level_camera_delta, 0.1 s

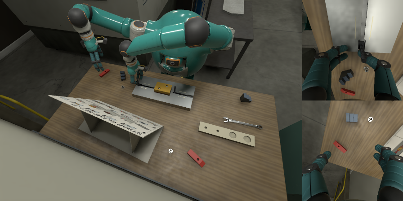R -334 496 601, 0 100 0, 14 0 -99, 108, tips 0 -63 146, 12 61 147, -12 62 147. L -138 611 545, 3 100 8, -38 9 -92, 24, tips 0 21 146, 12 -20 147, -12 -20 147. Base. Camera 660, -8 84 54, 100 9 0

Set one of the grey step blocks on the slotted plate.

R500500500500500500501t500500500i500500500m500500500 L506500498500500500501t500500500i500500500m500500500 B500500500
